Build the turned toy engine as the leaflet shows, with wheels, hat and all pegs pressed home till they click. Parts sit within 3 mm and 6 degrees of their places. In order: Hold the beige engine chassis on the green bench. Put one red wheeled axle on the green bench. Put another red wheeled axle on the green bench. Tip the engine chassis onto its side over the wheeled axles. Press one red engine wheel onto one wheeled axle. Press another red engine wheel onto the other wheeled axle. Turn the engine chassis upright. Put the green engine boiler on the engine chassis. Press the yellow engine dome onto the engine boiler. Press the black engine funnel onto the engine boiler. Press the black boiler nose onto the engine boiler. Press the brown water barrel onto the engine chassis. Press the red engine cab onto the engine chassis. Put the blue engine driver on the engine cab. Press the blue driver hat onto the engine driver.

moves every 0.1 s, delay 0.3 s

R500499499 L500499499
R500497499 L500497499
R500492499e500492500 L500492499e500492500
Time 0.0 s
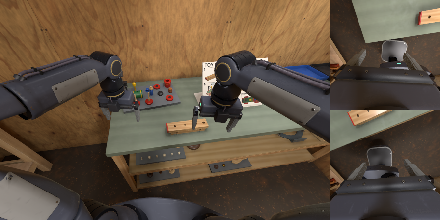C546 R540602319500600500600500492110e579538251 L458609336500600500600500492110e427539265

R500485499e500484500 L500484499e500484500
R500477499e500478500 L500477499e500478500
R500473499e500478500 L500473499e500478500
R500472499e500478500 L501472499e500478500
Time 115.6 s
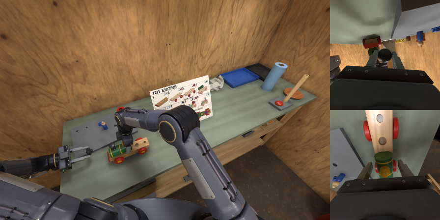C546 R447676341484598493542500409074e510578304 L398676334582533548459474588040e376590272

R501499499
R500498499500500500460
R500498499500500500460
R501499499500500500460
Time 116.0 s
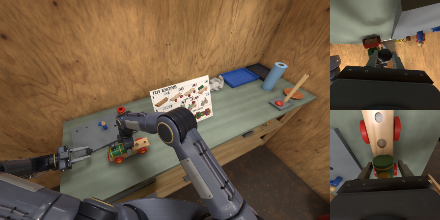C546 R447680341484598493542500409074e509580305 L399676334582533548459474588040e376590272

hold
R501499499500500500460
R501499498500500500460
R501499499500500500490
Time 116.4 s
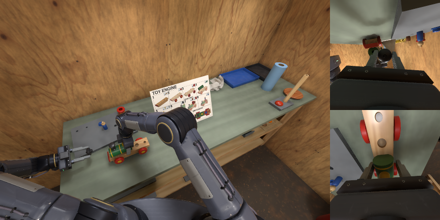C546 R447680341484598492542500409056e509580305 L398676334582533548459474588040e376590272

R501499499500500500490
R501499499500500500490
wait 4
L506500497
L513501494
L521502490
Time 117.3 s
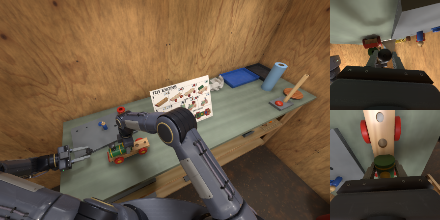C546 R447680341484598492542499409051e509580305 L399676334582533548459474588040e376590272

L528503487
L534504488
L535503492
L530501497
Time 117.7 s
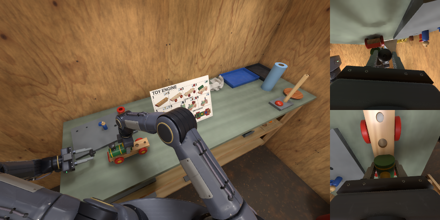C546 R447680341484598492542499409051e509580305 L405677331582533548459474587040e376589271

L523500501
L516499502
L510499502
hold
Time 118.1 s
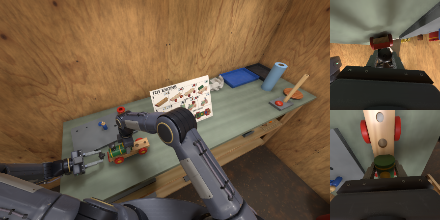C546 R447680341484598492542499409051e509580305 L417678329582533548459474587040e377587271

hold
hold
hold
hold
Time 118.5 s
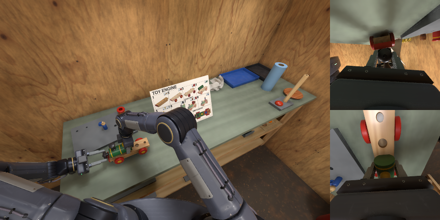C546 R447680341484598492542499409051e509580305 L421678330582533548459474588040e377586272

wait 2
L503499500
L506499501500501499500
L508498502
L508498502
L509498502
L508498502
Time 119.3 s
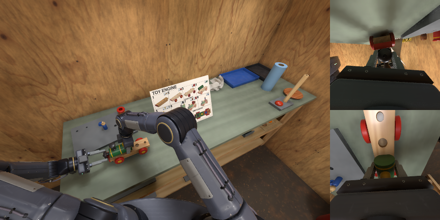C546 R447680342484598492542499409051e509580305 L422678331582532547460474588040e377587272

hold
hold
hold
L501498499
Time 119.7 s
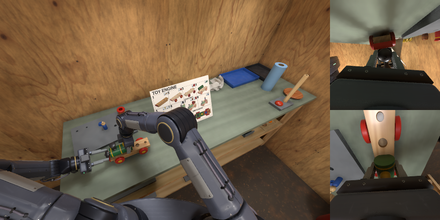C546 R447680342485598492542499409051e509580305 L423678332582533547460475588040e378586273

L499498498
L496499496
L495499496
L496499497
L499499498
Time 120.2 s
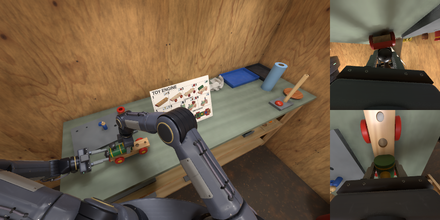C546 R447680341484598492542499409051e509580305 L423678331582532547460474588040e378587273

hold
hold
hold
hold
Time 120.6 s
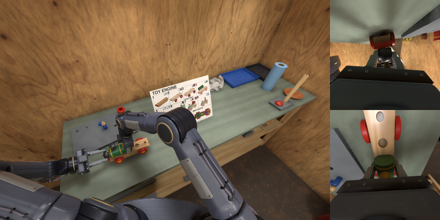C546 R447680341484598492542499409051e509580305 L421678330582532547460474588040e377587272

hold
L503499500
L506499501
L508499502
L509500502
L508499502
L508499502
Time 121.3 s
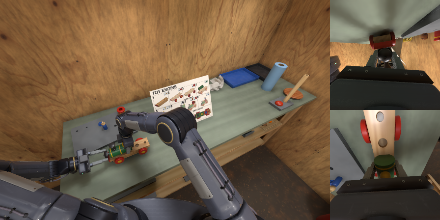C546 R447680341484598492542499409051e509580305 L423678331582532547460474588040e378587272

L507499501
hold
hold
L503499499
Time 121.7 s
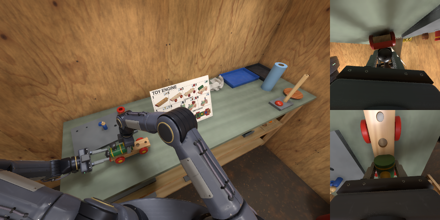C546 R448680342485599492542499409051e509580305 L424678332582532547459474588040e378586273

L500499498
L497499497
L495500497
hold
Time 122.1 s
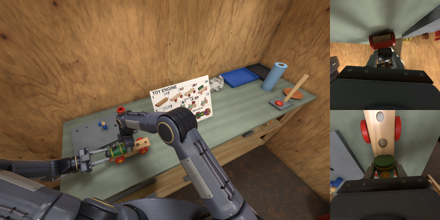C546 R447680342485599492542499409051e509580305 L424678332582532547460474588040e378586273

L499499498
hold
hold
hold
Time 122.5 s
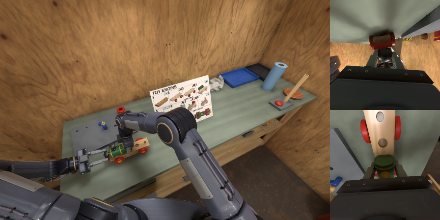C546 R447680341485599492542499409051e509580305 L422678331582532547460475588040e378587273

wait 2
L500499499500500498500
L500499499500500497500
L500500499499501495500
L501500498499501494500
L501500498500501493500
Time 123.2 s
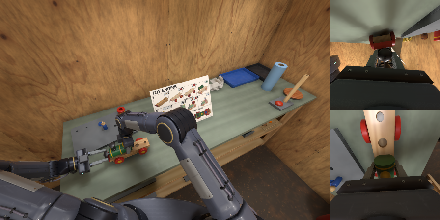C546 R447680341485599492542499409051e509580305 L422678331583531547459475588040e377587273

L500499498500501493500
L501499499499502493500
L501500499499502494500
L501500498500501494500
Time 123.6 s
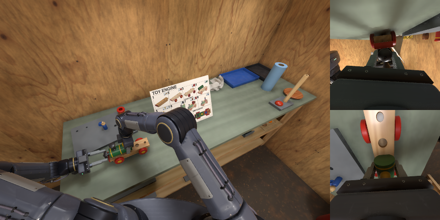C546 R447680341485599492542499409051e509580305 L422678331586523545459479589040e376591273

L500499498500501493500
L500498499499501493500
L501499499499502493500
L501499499500502494500
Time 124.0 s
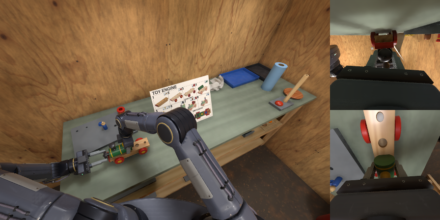C546 R447680341485599492542499409051e509580305 L422678330589516543459484590040e375596274

L500499498500501494500
L500498499499501495500
L501499499499500496500
L501499499500500498500
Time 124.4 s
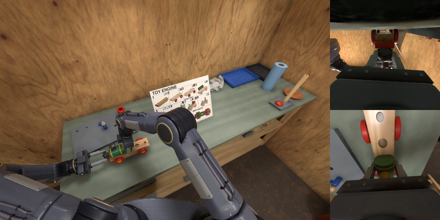C546 R447680341485599492542499409051e509580305 L421678330591508541460489591040e374601275

hold
L501499499
hold
hold
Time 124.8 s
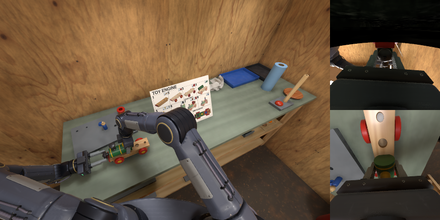C546 R447680341485599492542499409051e509580305 L421678330591503541460492591040e373604276

hold
hold
L502499500
L504498501
L505498501
L504499501500499501500
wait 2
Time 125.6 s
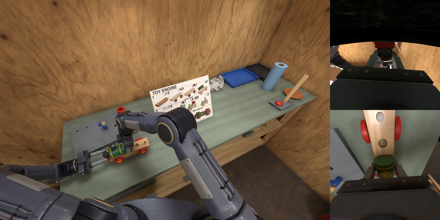C546 R447680341485599492542499409051e509580305 L422678331591503541460492591040e373604276

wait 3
L501498498
Le499502497
L502498498
L502498498
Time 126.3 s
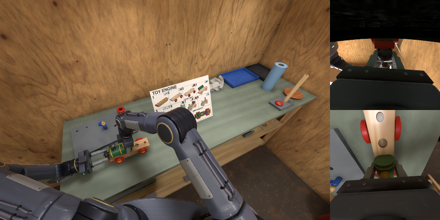C546 R447680341485599492542499409051e509580305 L423678331591504541459491591040e374603276

hold
hold
hold
hold
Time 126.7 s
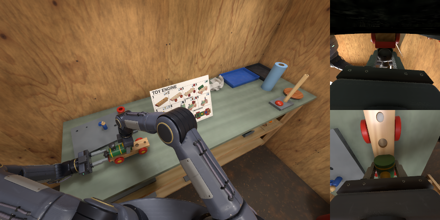C546 R447680341485599492542499409051e509580305 L423677331591504541459491591040e373603275

hold
L501500499
hold
hold
L500500499
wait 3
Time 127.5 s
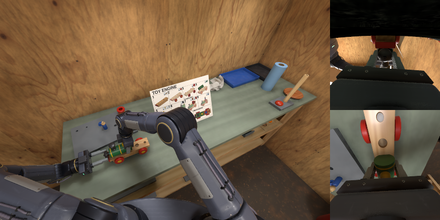C546 R447680341485599492542499409051e509580305 L423677331591504541459491591040e373603275

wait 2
L502498500
L503498500
L504499501
L505500500
L505500500
L504499500
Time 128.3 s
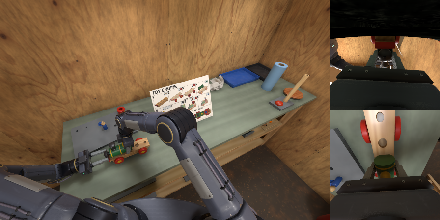C546 R447680341485599492542499409051e509580305 L423677331591504541459491591040e373603275

hold
hold
hold
L503499500
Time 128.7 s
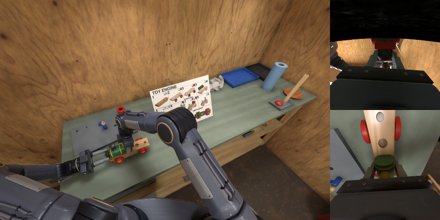C546 R447680341485599492542499409051e509580305 L425677331591504542459491591040e373603275

L506499501
L509499503
L510499503
L511499503
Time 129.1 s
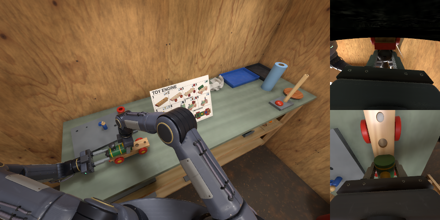C546 R447680341485599492542499409051e509580305 L426677332591504542459491591040e374603276

L511499504
R496499496500500501500 L509499503500501500500
hold
L506499501
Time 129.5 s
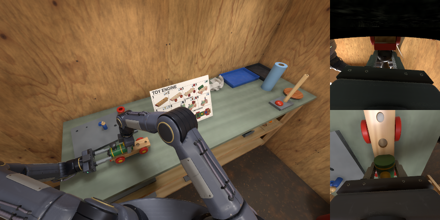C546 R448680342485599492542499409051e509580305 L427677333591504542459492591040e374603276

L503499500
L499499498
L496499497
L495499496
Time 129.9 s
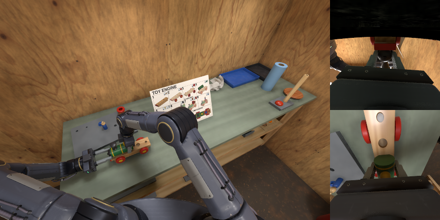C546 R448680342485599493542499409051e509580305 L427677333591504541459492591040e374603277

L496498497
hold
hold
L499499498
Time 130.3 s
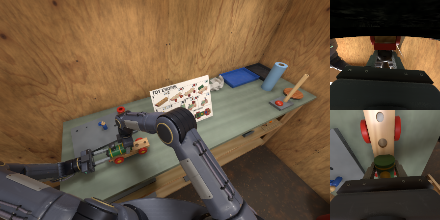C546 R446680341485599492542499409051e509580305 L426677332591504541459491591040e374603276

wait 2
L500499498
L501499499
L502499499
R502499500501500500521 L502499500500500500518
hold
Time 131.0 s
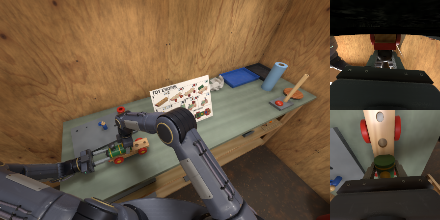C546 R446680341484598492542499409051e509580305 L426677332591504541459491591040e374603276

R501499499
hold
hold
hold
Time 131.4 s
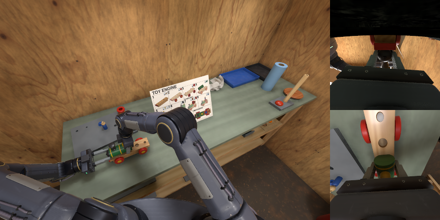C546 R447680341485599493542500409060e509580305 L426677332591504541459491591040e374603276

hold
hold
R501498499
R501494499 L497499497
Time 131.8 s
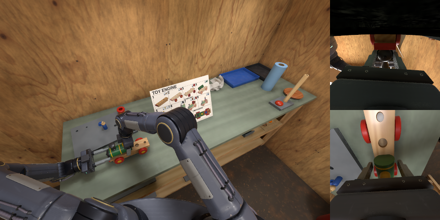C546 R447680341484599493542500409072e509580305 L426677332591504541459492591058e374603276

R501488499 L492499494
R501479499 L483500491500500501500
R500471498 L477500491500501502487
R500464499 L476500498500502505500
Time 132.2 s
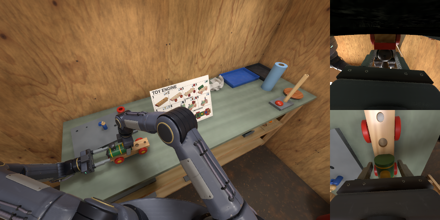C546 R447678341484599493542500409072e509579304 L425677332591504541459492591058e374603276

R501460499 L479500507499502509500
R506458502 L486499517499504514500
R512458504 L491499524499505517500
R522460506 L493498529499505519500
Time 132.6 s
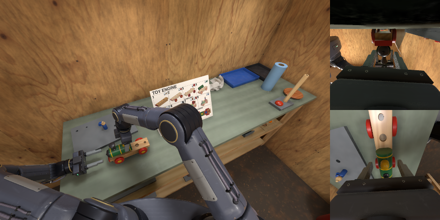C546 R446666341484599493542500409072e511574302 L416677330591509540461490592045e374602275

R531462507 L494499529498504519500
R538463508 L494499528498505518500
R543461509 L495499529499505519500
R543462509 L498500528499505519500
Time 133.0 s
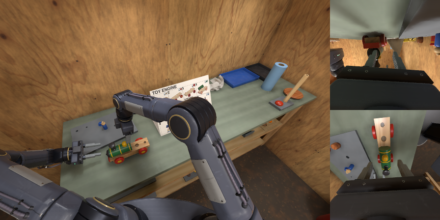C546 R452649343484599493542500409072e517566299 L411677340589531533471484594045e378594281

R542461508 L502500528499505519500
R543462508e531485496 L507498527499505519500
R544463508 L511497525499505519500
R546465508 L513496524498505519500
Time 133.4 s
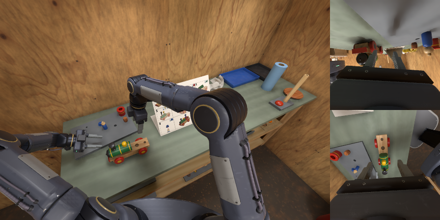C546 R469634347484598493542501409072e529557296 L409678352580554526482480596045e384587289

R544465508 L514496524498505518500
R543465508 L514496525499505519500
R540466508 L515498523499505519500
R538467507 L516497523499505519500
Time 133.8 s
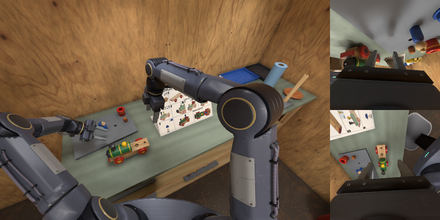C546 R487619351484599493542500409072e542551293 L413677363564574519495479598045e393580298

R534471506 L515496524499504519500
R525478504 L514494524499505519500
R516485503 L514494525498505519500
R508493501 L515494526498505519500
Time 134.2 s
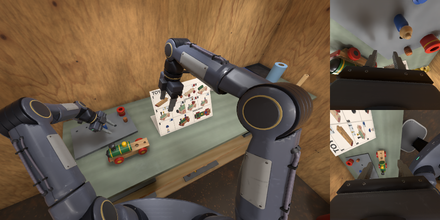C546 R503606355484598493542500409072e550548290 L419677373544589513508482598045e405574306

L516494526499505519500
R501499498 L515493525499505519500
L514493524499505519500
L513497523499505518500
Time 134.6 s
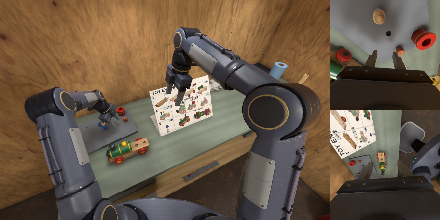C546 R508600357484599493542500409072e553548290 L424675384519598508519488597045e421572315

L511501520499504516500
L509506516499503512500
L506509510499502508500
L504511504500502505500
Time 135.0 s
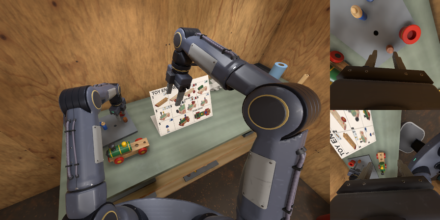C546 R508600356484599493542500409072e552547290 L430673395494600506528496596045e437574322

L502510501
hold
hold
hold
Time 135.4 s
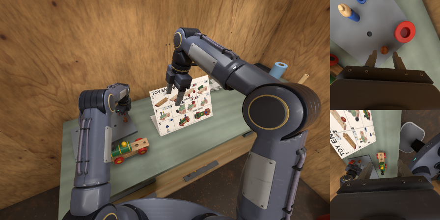C546 R508600356484599493542500409072e552547290 L432677399484599505531500595045e445580327

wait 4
L500499499
hold
hold
hold
L498504498
L496511498
L496519498
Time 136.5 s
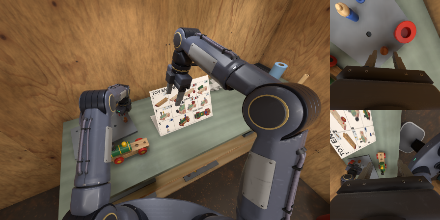C546 R508600356484599493542500409072e552547290 L432678399484599506531500595045e446581327

L499523499e496517507
L500518499
L499511499
hold
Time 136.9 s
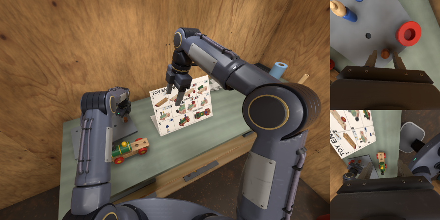C546 R508600356484599493542500409072e552547290 L430684399484599505531500595045e445583328

L500501499
hold
L501499499500500500460
L501499499500500500460
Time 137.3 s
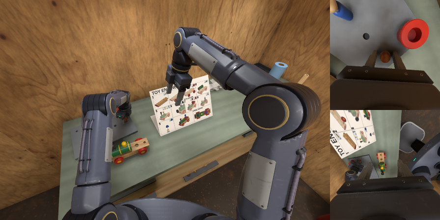C546 R508600356484599493542500409072e552547290 L430688399484599506531500595045e444587330

L501499499500500500460
hold
L500499499500500500467
hold
L500494499
L500486499
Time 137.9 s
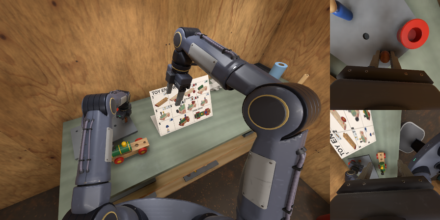C546 R508600356484599493542500409072e552547290 L430688399484599505531500595028e444587330

L501480499
L501477498
L501482498
hold
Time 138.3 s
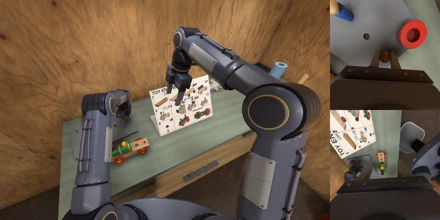C546 R508600356484599493542500409072e552547290 L430686399484599505531500595028e444586329

L501498499
L501499499
hold
L502498496
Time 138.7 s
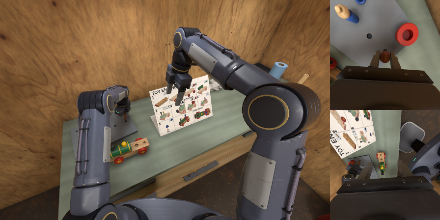C546 R508600356484599493542500409072e552547290 L430679399484599505531500595028e444582327

L507497491
L514495483
L523491473
L530488465500501500500
